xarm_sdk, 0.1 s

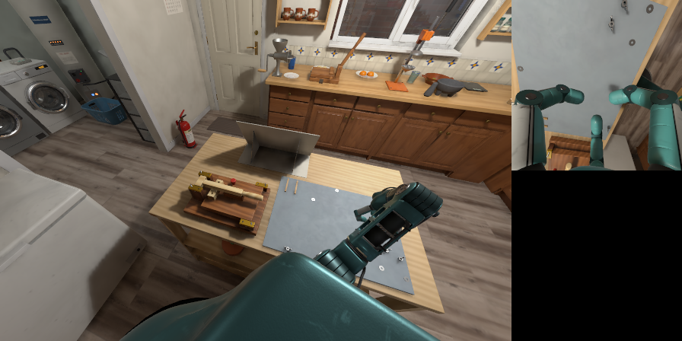R -113 -514 183, 0 0 -100, -1 100 0, 40, tips 0 -29 136, 25 14 136, -24 14 136. Base. Head -56 48. Camera 74 -66 749, 37 -55 -74, -83 -56 0
arm.set_servo_cartesian([-112.7, -514.5, 182.6, 179.8, 0.0, -179.5])
arm.set_gripper_position(233)
arm.move_thumb(0.0, -29.1, 136.4)
arm.move_index(24.5, 14.1, 136.0)
arm.move_middle(-24.4, 14.1, 136.0)
base.move(0.0, 0.0, 0.0)
head.move(-56.1, 48.1)

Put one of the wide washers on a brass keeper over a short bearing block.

arm.set_servo_cartesian([-113.4, -514.1, 182.4, 179.8, 0.0, -179.5])
arm.move_index(24.6, 14.3, 136.0)
arm.move_middle(-24.3, 14.6, 135.9)
base.move(0.1, 0.0, -6.1)
